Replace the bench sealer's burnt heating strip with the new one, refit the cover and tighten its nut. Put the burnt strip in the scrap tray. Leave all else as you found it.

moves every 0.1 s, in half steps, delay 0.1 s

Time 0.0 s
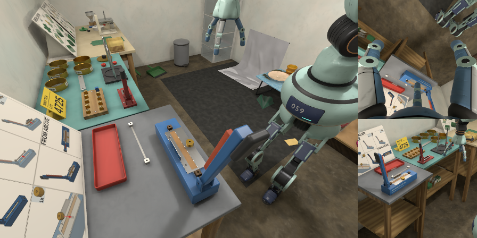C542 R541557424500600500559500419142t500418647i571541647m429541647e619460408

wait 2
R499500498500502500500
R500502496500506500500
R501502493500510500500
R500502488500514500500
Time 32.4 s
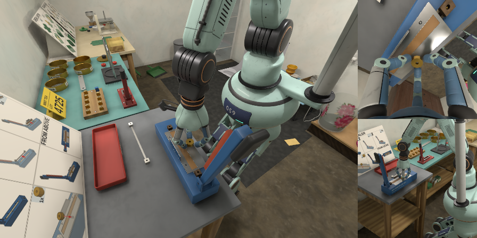C542 R508603340500600500581500559033t500474646i521513646m480513646e540468377

hold
hold
R500500500500502500500t500501500
R500502500500516500500
R500502500500534500500
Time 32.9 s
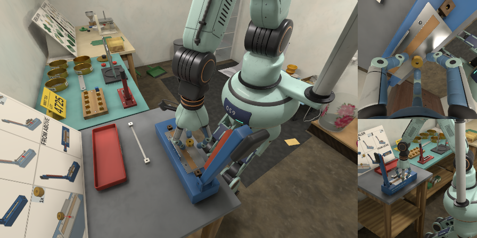C542 R508603340500600500581500559042t500471647i525515646m475515647e540468377

R500500500500564500500
R500500500500592500500
R500500500500602500500
R500500500500604500500
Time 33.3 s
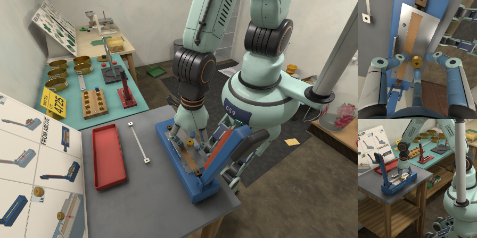C542 R508603340500600500599500516042t500471647i525515646m475514647e540468377

R500500500500604500500
R500500500500606500500
R500500500500606500500
R500500500500604500500
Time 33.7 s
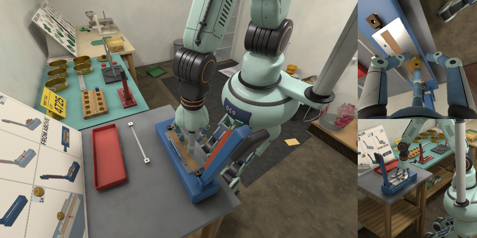C542 R508603340499600500580500440042t500471647i525515646m475514647e540468376

R500500500500604500500
R500500500500606500500
R500500500499606498500
R500500500499604498500
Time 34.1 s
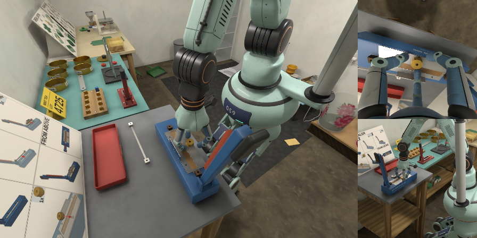C542 R508603340499600500512500401042t500471647i525515646m475514647e540468376

R500500500500604500500
R500500500500606500500
R500500500500606500500
R500500500500608500500
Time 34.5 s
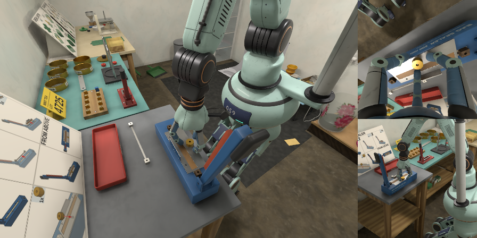C542 R508603340500600500438500422042t500471647i525515646m475514647e540468376

R500500500500606500500
R498500501498604501500
R498500501498604501500
R500500500500604500500
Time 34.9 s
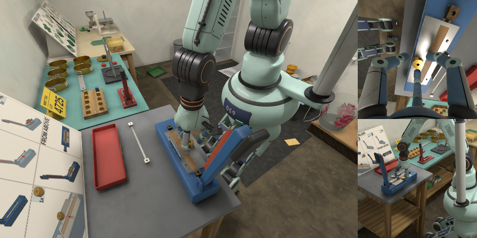C542 R508603340500600500400500491042t500471647i525515646m475514647e540468376

R502500499500604500500
R502500499500606500500
R500500500500606500500
R500500500500606500500
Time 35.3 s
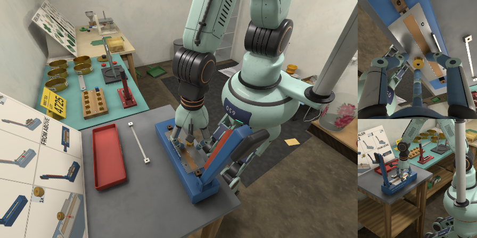C542 R508603340500600500424500565042t500471647i525515646m475514647e540468376

R500500500500604500500
R500500500500604500500
R500500500500606500500
R500500500500598500500
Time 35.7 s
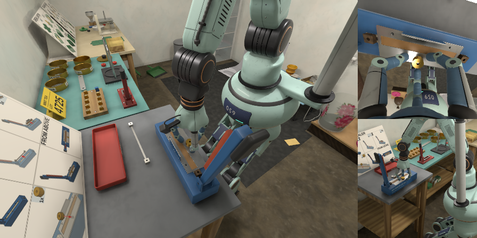C542 R508603340500600500495500600042t500471647i525515646m475514647e540468376

R500500500500558500500
R500500500500522500500
hold
Rt500505500i496497500m505497500
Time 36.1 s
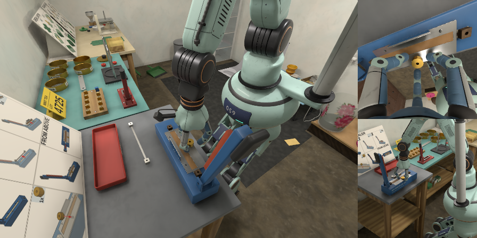C542 R508603340500600500541500591042t500471647i525515646m475514647e540468376

hold
Rt500505500m505497500
Rt500505500i496498500m505497500
Rt500505500i496498500m505497500
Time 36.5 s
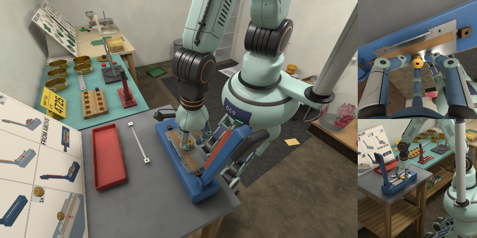C542 R508603340500600500541500591033t500476647i522513647m479512647e540468376

Rt500505500i496498500m505497500
Rt500505500i496498500m505497500
Rt500500499i496498500m505497500
Rt500502499i499499499m502499499
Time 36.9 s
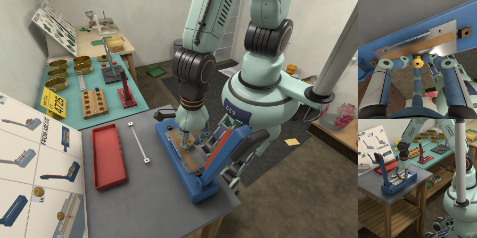C542 R508603340500600500541500591023t500480647i518511647m484509647e540468376

Rt500519491i478487487m523487485
Rt500534478i462478466m539478463
Rt500542466i454474448m545474445
R500498500500492500500
R500498500500454500500i455474450m544474447
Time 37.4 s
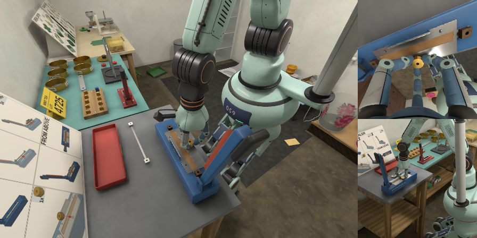C542 R508604340500600500541500591018t500483646i516509645m487508646e540468376

R501498502500416500500t500539468
R501496502500400500500i456473450
R501496502500396500500
R500496500500394500500
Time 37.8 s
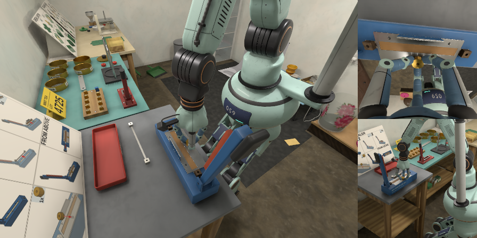C542 R508604340500600500488500599017t500484645i515510645m487508646e540468376

R500496500500394500500
R500496500500394500500
R499496498500394500500
R499494498500396500500
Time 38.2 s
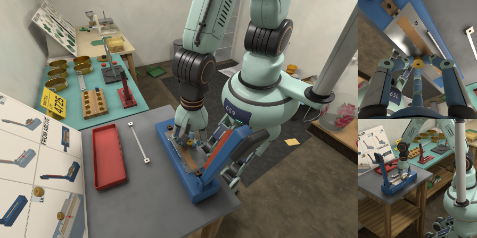C542 R508604340500600501420500560017t500484645i515510645m487508646e540468376

R499494498500394500500
R501494497499394498500
R501494497499396498500
R502494499500394500500
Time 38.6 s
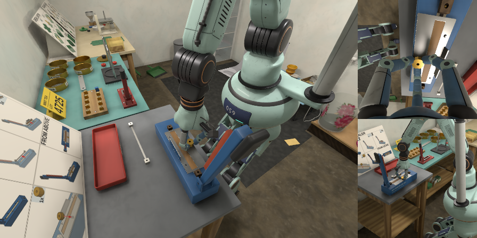C542 R508603340500600501401500485017t500484645i515511645m486508646e540468376

R502494499500400500500
R502494499500440500500
R502494499500480500500t500539469i458471450
hold
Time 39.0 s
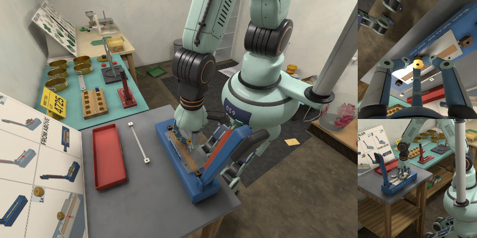C542 R508603340499600500431500427017t500484645i514511645m485507646e540468376

hold
R504494498499460498500m547476446
R502494499499420498500
R502494499500408500500i459470451
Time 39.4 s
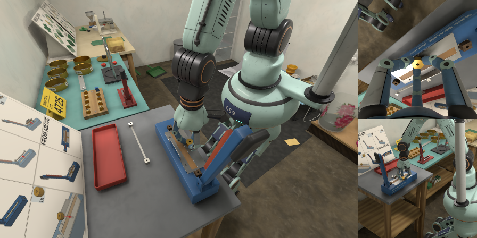C542 R508603340500600500443500418017t500484645i513511645m485507646e540468376

R504494498500406500500
R504494498500404500500
R504494500502402499500
R504494500502404499500
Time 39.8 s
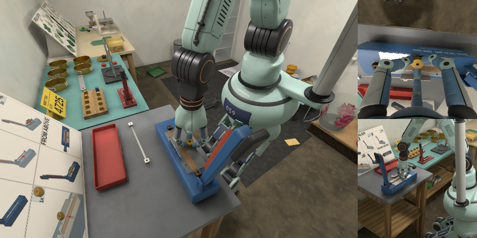C542 R507603340500600500511500401017t500483645i514510645m486507646e540468376

R504494500500404500500
R504494500500404500500
R504494500500404500500
R503494501502402499500
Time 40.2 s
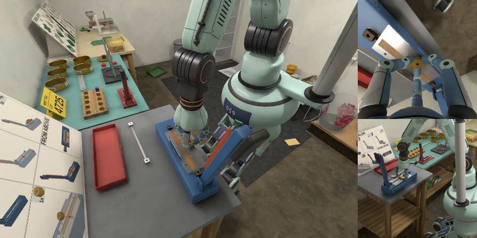C542 R508603340500600500575500434017t500483645i515509645m486507646e540468376

R504494503502404499500
R504494503500406500500
R504494503500404500500
R504494503500404500500
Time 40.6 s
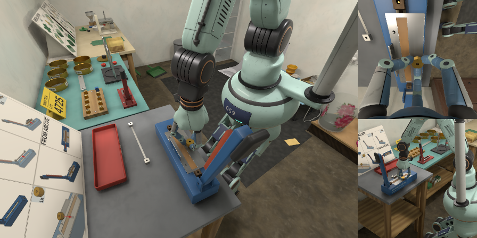C542 R508603340500600500600500502017t500483645i515509645m486508646e540468376

R503494501500410500500
R501494502500444500500
hold
Ri456473449
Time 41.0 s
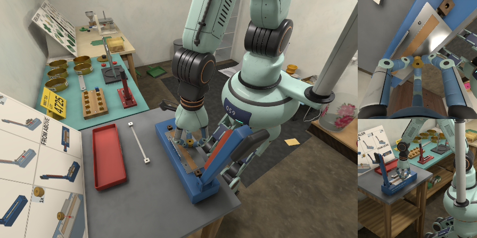C542 R508603340500600500581500558017t500483645i516508645m487508646e540468376

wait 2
R501492502
R501490502
R501490502
R501488502
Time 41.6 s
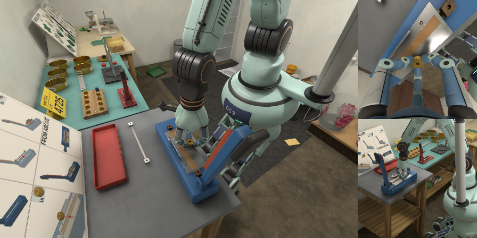C542 R508603340500600500580500559017t500483645i516508645m488509646e540468376

hold
Rt500540467i454476449m543473447
hold
hold
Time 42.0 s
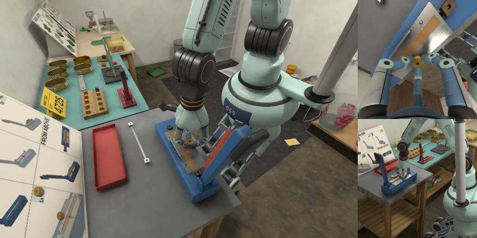C542 R508603340500600500580500559017t500483645i517507646m488509646e540468376

R501492502
R501496502t500532478i461479465m538477463
R501496502t500512494i484491492m516491491
Rt500499500i501500500m499500500
Rt500497500i502501500m498502500
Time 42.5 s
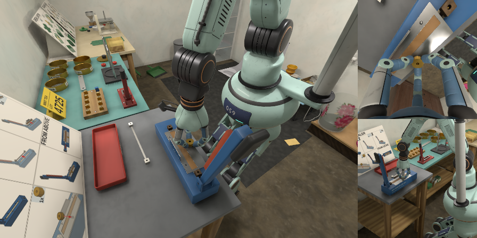C542 R508603340500600500580500559018t500482645i517508646m487509646e540468376

Rt500496500i504502500m496502500
Rt500490500i508505500m489506500
Rt500489500i507505500m489506500
Rt500494501i504504500m492504500
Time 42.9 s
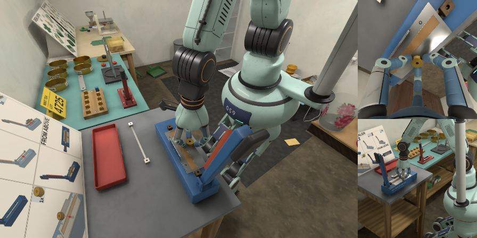C542 R508603340500600500581500559029t500477646i521511646m482511646e540468377

Rm497501500
hold
R500502500500502500500t500501500
R500502500500516500500
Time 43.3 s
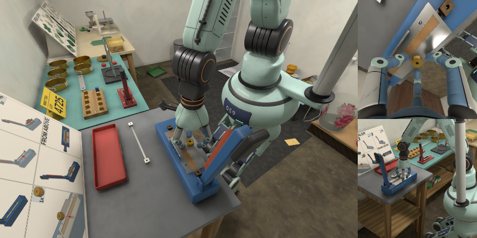C542 R508603340500600500581500559042t500470647i525514646m475515646e540468377

R498502501500534500500
R498500501500564500500
R500500500500590500500
R502500499500602500500
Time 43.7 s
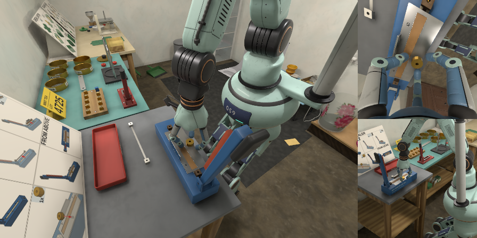C542 R508603340500600500597500525042t500471647i525514646m475515646e540468377

R500500500500604500500
R500500500500606500500
R500500500500604500500
R500500500500606500500
